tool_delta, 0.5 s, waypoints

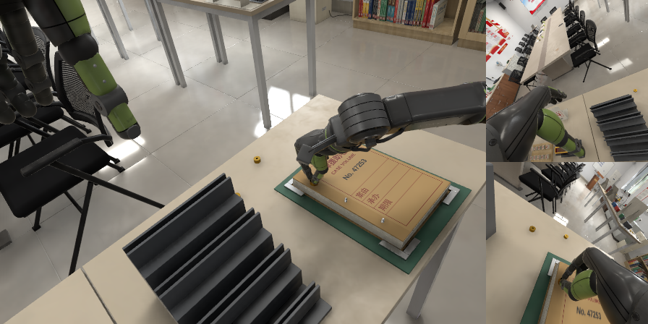R 65 515 505, 0 100 0, -54 0 84, 0, tips 16 39 123, 17 53 123, 7 44 65, -10 41 57, -21 41 52. L -151 117 218, 0 100 0, 84 0 -54, 96, tips 15 12 123, 21 -106 124, 4 -106 125, -13 -107 122, -28 -104 102. Camera 567, -11 66 74, 99 16 0

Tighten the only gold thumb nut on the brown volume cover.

R499499504500499508500t502521490i504481490m500501498r500500499l500501498 L500500500500500500500
